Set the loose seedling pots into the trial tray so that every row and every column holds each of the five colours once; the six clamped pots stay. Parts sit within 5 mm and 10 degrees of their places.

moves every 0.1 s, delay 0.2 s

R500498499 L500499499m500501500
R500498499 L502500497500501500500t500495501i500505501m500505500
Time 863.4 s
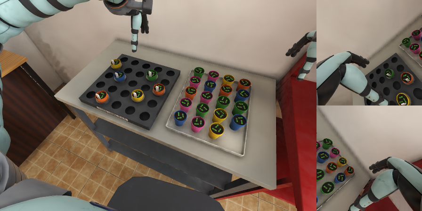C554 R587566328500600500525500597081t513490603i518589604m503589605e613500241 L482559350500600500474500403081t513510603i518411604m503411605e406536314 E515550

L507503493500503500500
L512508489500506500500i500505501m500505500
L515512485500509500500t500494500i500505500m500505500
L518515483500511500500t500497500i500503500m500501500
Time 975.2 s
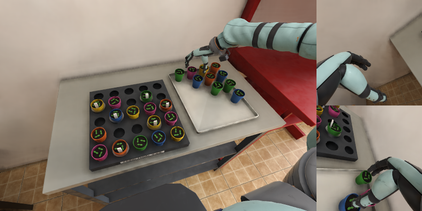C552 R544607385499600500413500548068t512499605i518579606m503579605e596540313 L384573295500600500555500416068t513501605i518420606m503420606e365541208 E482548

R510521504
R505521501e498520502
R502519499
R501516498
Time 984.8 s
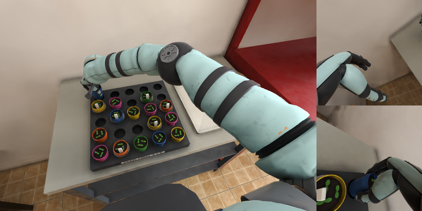C552 R430622360508598516413499549036t513510605i518558606m503561604e510550315 L384574295500600500555500416068t513501605i518420606m503420606e366541209 E482548

R502503498
R502504498
R502505498t499514498
R502505498
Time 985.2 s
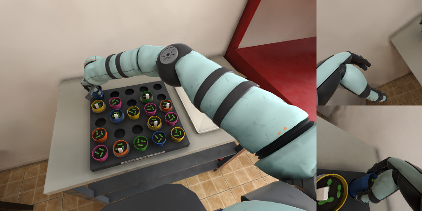C552 R430624360508598516413499549036t513510605i518558606m503561604e510551315 L384574295500600500555500416068t513501605i518420606m503420606e366541209 E482548

R502504498501500500500
R502503499
R502503499
R502502499
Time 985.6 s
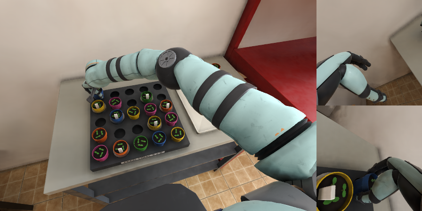C552 R430627360508598517413499548037t512510605i518558606m503561604e509553314 L384574295500600500555500416068t513501605i518420606m503420606e366541209 E482548

R502501499
R502500499
hold
hold
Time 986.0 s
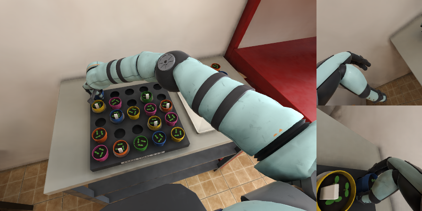C552 R430628360508598517413499548037t512510605i518558606m503561604e509555314 L384574295500600500555500416068t513501605i518420606m503420606e366541209 E482548

Rt501511499i500494499m500495499
Rt500504500i500498500m500498500
Rt500499500i500501500m500501500
Rt500499500i500501500
Rt500498500i500502500m500502500
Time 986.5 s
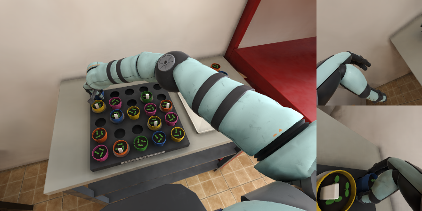C552 R430628360508598517413499548038t512509605i518559606m503561605e509555314 L384574295500600500555500416068t513501605i518420606m503420606e366541209 E482548

Rt500498500i500502500m500502500
Rt500495500i500507500m500506500
Rt500491499i500516499m500512500
Rt500489499i500518499m500515500
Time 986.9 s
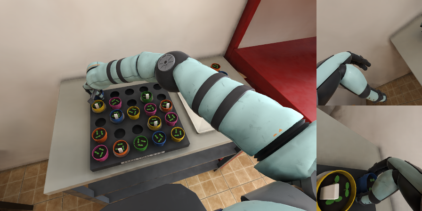C552 R430628360508598517413499548044t512506605i518562606m503565605e509555314 L384574295500600500555500416068t513501605i518420606m503420606e366541209 E482548

Rt500492500
Rt500497500i499506500
Rt500502500
hold
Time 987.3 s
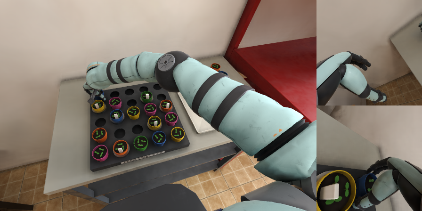C552 R430628360508598517413499548070t512497604i518580605m503579605e509555314 L384574295500600500555500416068t513501605i518420606m503420606e366541209 E482548

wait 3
R502492499e498494500
R502485499
R501478499
R502472499
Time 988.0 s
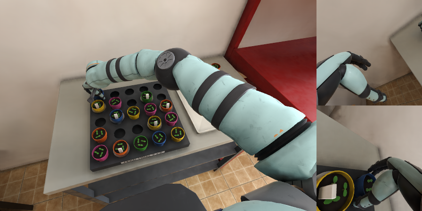C552 R430625360508598517413499548068t512499604i517580605m503579605e509551314 L384574295500600500555500416068t513501605i518420606m503420606e366541208 E482548

R505467498
R511463499
R524466500499500500500
R537473501498500501500e532465511
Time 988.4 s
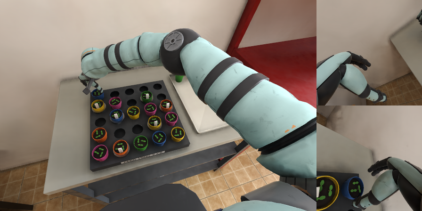C552 R432612360508598517413499549068t512499604i517580605m503579605e514540317 L384574295500600500555500416068t513501605i518420606m503420606e366541208 E482548

R546483504
R551492506498500500500
R553498506497500500500
R553500506
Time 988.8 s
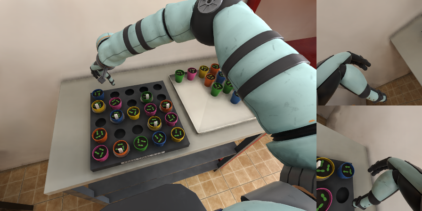C552 R450605362507599516413498548068t512499604i517580605m503579605e530527322 L384574296500600500555500416068t513501605i518420606m503420606e366541209 E482548

R554501506498500500500
R555501505497500501500e544495502
R555500505
R554499505498500500500
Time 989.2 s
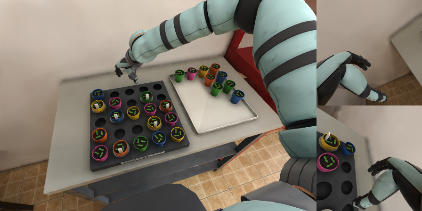C552 R473605365505599512413498548068t512499604i517580605m503579605e550523324 L384574295500600500555500416068t513501605i518420606m503420606e366541208 E482548

R553498504497500500500
R553499503497500501500
R552500504497500501500
R551501505
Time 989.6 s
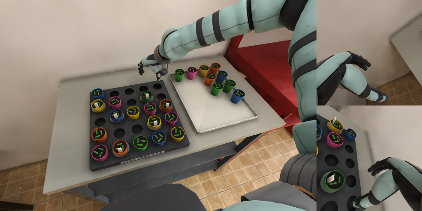C552 R496604367504599509412499548068t512499604i517580605m503579605e571523322 L384573295500600500555500416068t513501605i518420606m503420606e366541208 E482548

R551501505498500500500
R552500505497501501500
R553499504e534511483
R553499504498500501500
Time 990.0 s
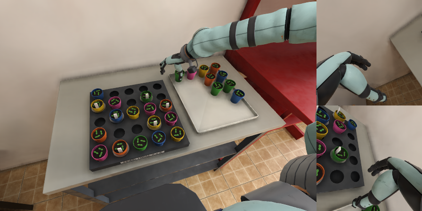C552 R519604370502600506413499549068t512499604i517580605m503579605e589528315 L384573295500600500555500416068t513501605i518420606m503420606e365541208 E482548

R551499505
R550499505498500500500
R549498504498500500500
R546499503498500501500
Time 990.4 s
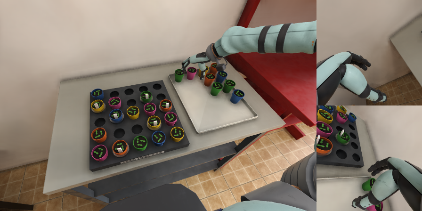C552 R542605373501600503413500549068t512499604i517580605m503579605e602533307 L384573295500600500555500416068t513501605i518420606m503420606e365541208 E482548

R543501503e510503490
R539504504499500500500
R534509503499500500500
R528515502
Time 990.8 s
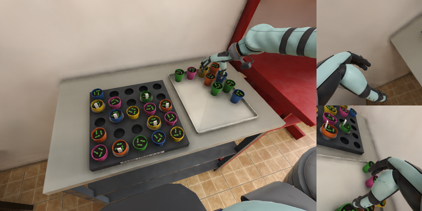C552 R561605375500600501413500549068t512499604i517580605m503579605e607535302 L384573295500600500555500416068t513501605i518420606m503420606e365541208 E482548

R520520501e503517501
R512523499
R507523499e500519503 Le500501502
R503519500500500500500
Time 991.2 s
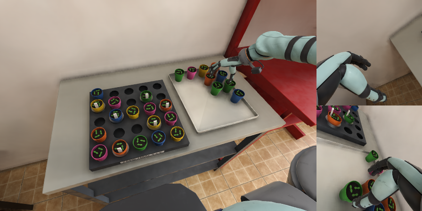C552 R570614375500600500413500549068t512499604i517580605m503579605e609541302 L384573295500600500555500416068t513501605i518420606m503420606e365540208 E482548

R501517499e499517502
R499513499
R499510499
R500507499e500509500
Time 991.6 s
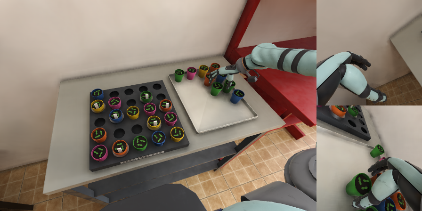C552 R571623376500600500413500549068t512499604i517580605m503579605e609549303 L384573295500600500555500416068t513501605i518420606m503420606e365541209 E482548

hold
R499500498
hold
R500498499
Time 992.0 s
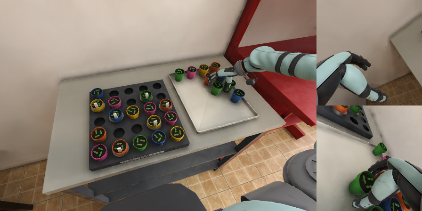C552 R571625375500600500413500549068t512499604i517580605m503579605e609550302 L384573295500600500555500416068t513501605i518420606m503420606e365541208 E482548

Rt500504500i500498500m500497500
Rt500507500i500496500m500495500
Ri500496500m500495500
Rt500506500i500496500m500495500
Rt500506500i500496500m500495500
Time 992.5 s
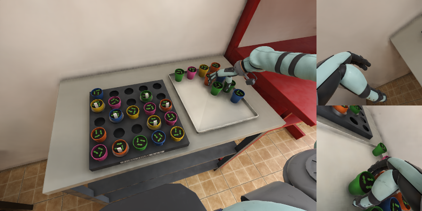C552 R571625376500600500413500549061t512503604i517577605m503576605e609550302 L384573295500600500555500416068t513501605i518420606m503420606e365541208 E482548

Rt500506500i500496500m500495500
Rt500505500i500496500m500495500
Rt500505500i500496500m500495500
Rt500499500i500496500m501500500
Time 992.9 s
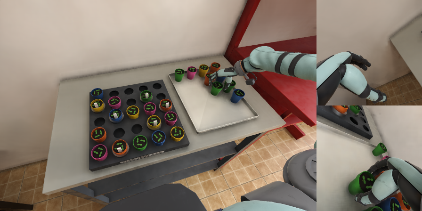C552 R571625376500600500413500549048t512510604i517572605m503570605e609550302 L384573295500600500555500416068t513501605i518420606m503420606e365541208 E482548

Ri500495500
Rt500501500i501500500m500499500
Rt501509500i500497500m500497500
Rt501516498i500494499m500495499
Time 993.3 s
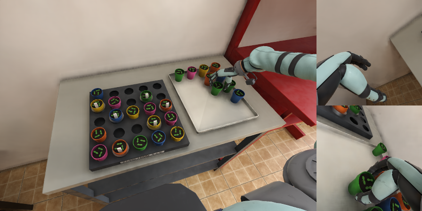C552 R571625376500600500413500549047t512509604i518569606m504569605e609550302 L384573295500600500555500416068t513501605i518420606m503420606e365541208 E482548

Rt501518497i500490499m500494499
hold
Ri499489499m500492499
Ri499489499
R499499499
R498499499
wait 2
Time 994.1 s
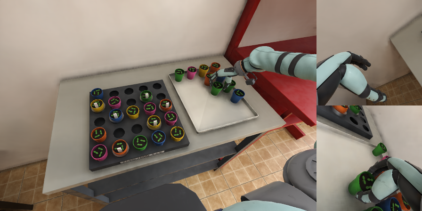C552 R571625376500600500413500549044t513512604i518568605m503568605e609550303 L384573295500600500555500416068t513501605i518420606m503420606e365541208 E482548

R500492499
R500485499e502499498
R500479499
R500474498
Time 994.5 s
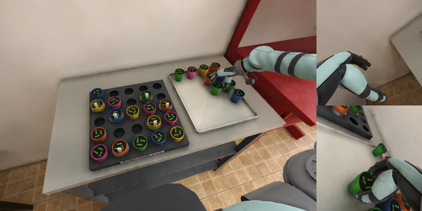C552 R570623376500600500413500549044t513512604i518568605m503568605e609550302 L384573295500600500555500416068t513501605i518420606m503420606e365541208 E482548

R498468498
R494463497
R483464493
R472469489
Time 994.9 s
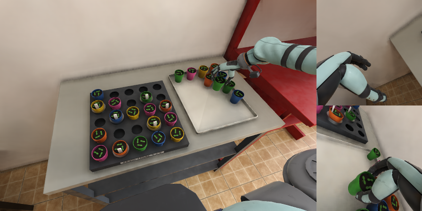C552 R570612376500600500413500549044t513512604i518568605m503568605e611544300 L384574296500600500555500416068t513501605i518420606m503420606e365541209 E482548

R463478485
R457487482
R454493482
R454496482
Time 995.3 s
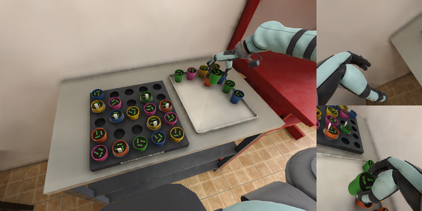C552 R556601371500600500413500549043t513512604i518568605m503568605e611539299 L384574296500600500555500416068t513501605i518420606m503420606e365541209 E482548

R454497482e489497512
R454498482
R453498481
R453498480
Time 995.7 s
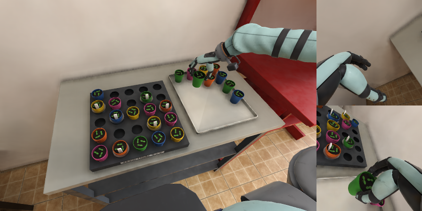C552 R535600363500600500413500549043t513512604i518568605m503568605e606538304 L384574296500600500555500416068t513501605i518420606m503420606e365542209 E482548

R454499481
R454500482
R454499483
R454498483e469501521
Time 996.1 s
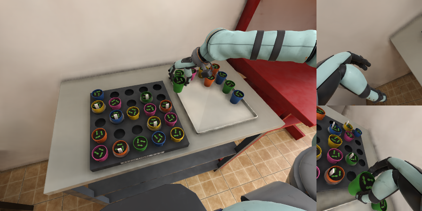C552 R514600355500600500413500549043t513512604i518568605m503568605e597540313 L384574296500600500555500416068t513501605i518420606m503420606e365542209 E482548

R454498483
R455498482
R455498481
R454499481
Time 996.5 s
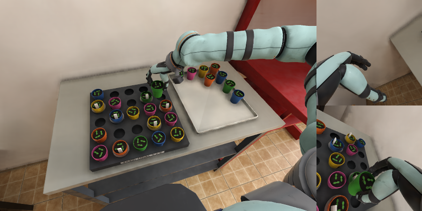C552 R494600347500600500413500549043t513512604i518568605m503568605e583540321 L384574295500600500555500416068t513501605i518420606m503420606e365541208 E482548

R455498483t500517498m501493499
R457497483
R459497483
R461497483
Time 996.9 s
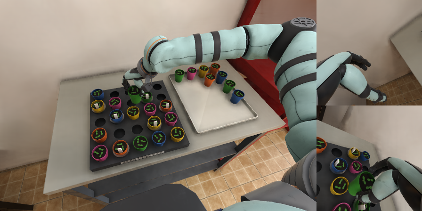C552 R473600339501600500413500549043t513512604i518568605m503568605e564542327 L384574295500600500555500416068t513501605i518420606m503420606e366541209 E482548

R463498484
R466501485
R469505486
R473511488
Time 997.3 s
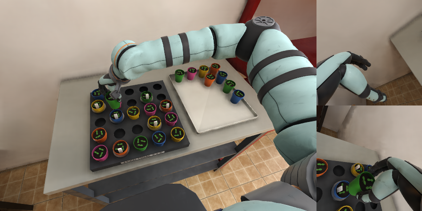C552 R455600332501600500413501549043t512512605i518568605m504568605e547543328 L384574295500600500555500416068t513501605i518420606m503420606e366541208 E482548

R478516491
R484520493e480513497
R491522495
R496522497
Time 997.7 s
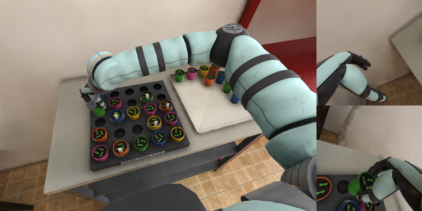C552 R443606327500600500413500549043t512512605i518568605m504568605e536548326 L384574295500600500555500416068t513501605i518420606m503420606e366541209 E482548

R499520499
R501519500
R501517500
R501515499
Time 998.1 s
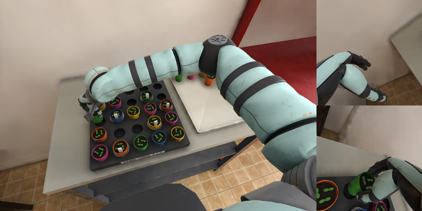C552 R441616326500600500413500549043t512512605i518568605m504568605e533554325 L384573295500600500555500416068t513501605i518420606m503420606e366541208 E482548

R501511499
R502509499
R502506500
R501504500
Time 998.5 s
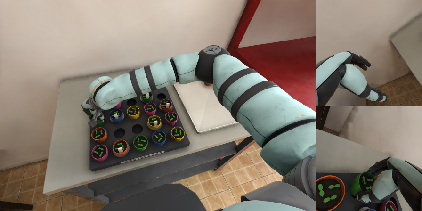C552 R441622326500600500413500549043t512512605i518568605m504568605e533559325 L384573295500600500555500416068t513501605i518420606m503420606e366541208 E482548

Rt502517497m500493498
R501499499
hold
hold
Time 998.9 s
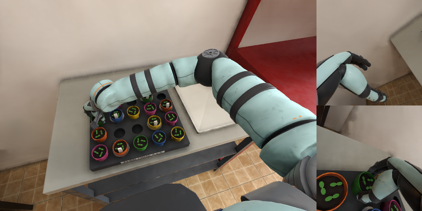C552 R441624327500600500413500549043t512512605i518568605m504568605e533560324 L384573295500600500555500416068t513501605i518420606m503420606e366541208 E482548

hold
hold
R502499499
hold
hold
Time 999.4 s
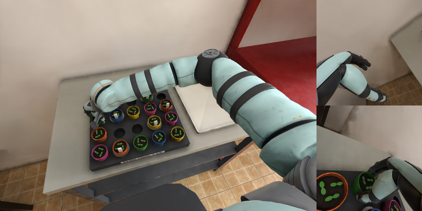C552 R441624326500600500413500549043t513512605i518568605m503568605e533560324 L384573295500600500555500416068t513501605i518420606m503420606e366541208 E482548

Rt501513498i499493499m501495499
Rt500504500i500498500m500498500
Rt500499500i500501500m500501500
Rt500499500i500501500m500501500
Rt500498500i500502500m500502500
Rt500498500i500502500m500502500
